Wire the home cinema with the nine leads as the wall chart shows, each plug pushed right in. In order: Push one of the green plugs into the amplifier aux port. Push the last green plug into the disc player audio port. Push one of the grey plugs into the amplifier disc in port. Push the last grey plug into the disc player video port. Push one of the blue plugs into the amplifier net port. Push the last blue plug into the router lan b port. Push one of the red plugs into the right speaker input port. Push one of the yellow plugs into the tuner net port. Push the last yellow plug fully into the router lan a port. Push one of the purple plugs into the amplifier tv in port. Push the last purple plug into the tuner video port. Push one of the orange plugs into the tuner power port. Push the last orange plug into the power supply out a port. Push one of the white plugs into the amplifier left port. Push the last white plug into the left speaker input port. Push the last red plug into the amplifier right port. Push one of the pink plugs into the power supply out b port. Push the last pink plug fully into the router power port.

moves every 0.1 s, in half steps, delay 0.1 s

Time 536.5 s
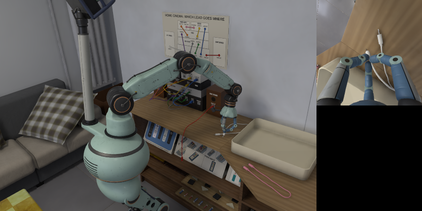C527 R583717585484597482565524572003t500491646i508505637m491503637e525606576

hold
R499484502500504500500
R499464502500510500500
R498442504499518502500
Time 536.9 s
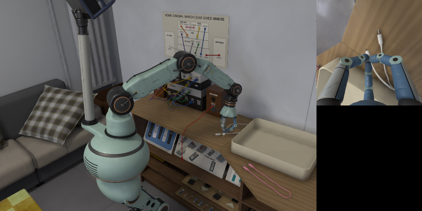C527 R583716585483597482566524571003t500491646i508505637m491503637e525605576

R498426504498524504500
R498408506498534504500
R494400509500544504500
R492402510500548504500
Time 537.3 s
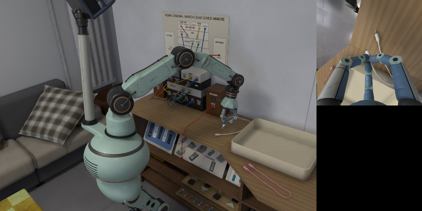C527 R583700586479597485578526557003t500491646i508505637m491503637e522598575

R492408510501548507500
R492414510503550508500
R492424510503548510500
R492428510502548512500
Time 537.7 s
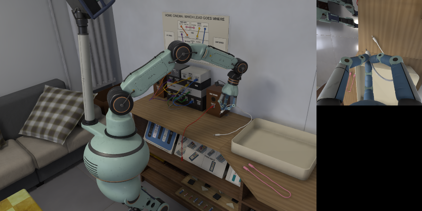C527 R581680588472596495592529526003t500491646i508505637m491503637e519591571

R491432507502548512500
R489430506504548512500
R488430508505548515500
R487430510505548515500
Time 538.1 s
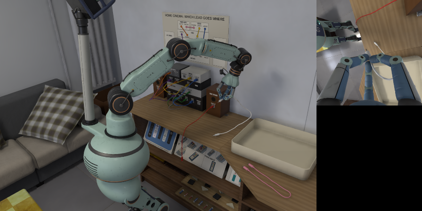C527 R578664590465593509593536492003t500491646i508505637m491503637e518586567

R485428511507548516500
R481424514510546519500
R481420514511544520500
R482418518514544519500
